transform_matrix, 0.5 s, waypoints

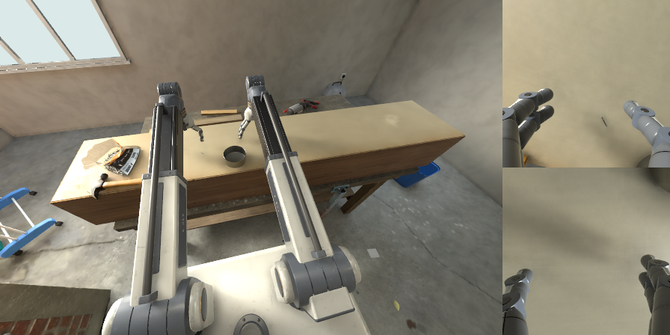R 683 -170 281, 0 0 -100, 0 100 0, 126, tips 0 -75 146, 12 74 147, -12 74 147. L 663 145 294, 0 0 -100, 26 -96 0, 86, tips 0 55 146, 12 -48 147, -12 -48 147. Camera 36 -16 844, 60 -13 -79, -21 -98 0
right matrix: -1.000 0.000 -0.002 0.683 0.000 1.000 0.000 -0.170 0.002 0.000 -1.000 0.281; gripper: 0.126; thumb: 0.000 -0.075 0.146; index: 0.012 0.074 0.147; middle: -0.012 0.074 0.147
left matrix: 0.964 0.265 -0.003 0.663 0.265 -0.964 0.000 0.145 -0.003 -0.001 -1.000 0.294; gripper: 0.086; thumb: 0.000 0.055 0.146; index: 0.012 -0.048 0.147; middle: -0.012 -0.048 0.147

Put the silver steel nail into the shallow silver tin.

left matrix: 0.814 0.581 -0.003 0.637 0.581 -0.814 0.001 0.115 -0.002 -0.003 -1.000 0.285; gripper: 0.048; thumb: 0.000 0.039 0.137; index: 0.012 -0.024 0.131; middle: -0.012 -0.024 0.131
